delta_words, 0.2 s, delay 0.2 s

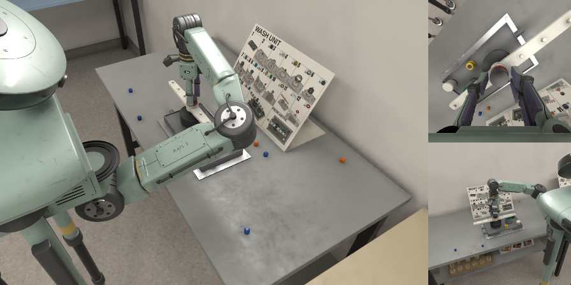R -79 674 934, 0 100 0, 16 0 99, 45. Base. Camera 824, 0 69 72, 100 0 0

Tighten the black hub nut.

R right 0 ccw 50 B500500500
